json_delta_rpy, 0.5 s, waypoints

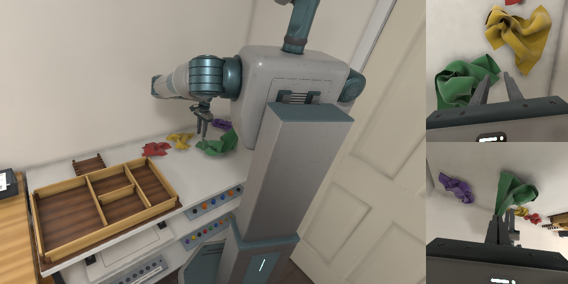R 563 -118 192, 50 59 -64, -76 65 0, 2. L 641 106 57, 0 -1 -100, 86 50 0, 39. Base. Camera -587 392 855, 79 -24 -56, -21 -97 12

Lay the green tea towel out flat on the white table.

{"right": {"position": {"x": 0.2, "y": 0.0, "z": 0.0}, "rotation": {"roll": 0.0, "pitch": 0.0, "yaw": -0.1}, "grip": 0.00}, "left": {"position": {"x": -0.9, "y": 10.3, "z": 0.2}, "rotation": {"roll": -0.1, "pitch": 0.1, "yaw": -30.1}, "grip": 0.34}, "base": {"forward": -0.1, "left": 0.0, "turn_left": 0.0}}
